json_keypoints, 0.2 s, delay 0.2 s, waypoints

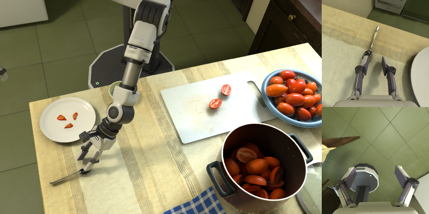R 679 -248 26, 0 0 -100, 0 -100 0, 96. L 831 271 24, 63 -29 -72, -43 -90 0, 35. Camera 1168 637 1001, -55 -20 -81, -43 90 7
{"right": {"points": [679.4, -248.4, 146.4, 679.0, -190.4, 26.4, 679.0, -306.4, 26.4]}, "left": {"points": [755.4, 306.0, 110.1, 819.4, 245.7, 23.9, 842.9, 295.6, 24.1]}}

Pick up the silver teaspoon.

{"right": {"points": [679.5, -248.2, 147.0, 679.4, -190.2, 27.0, 679.4, -306.2, 27.0]}, "left": {"points": [721.8, 323.0, 116.9, 779.1, 261.2, 27.1, 805.1, 309.9, 27.2]}}
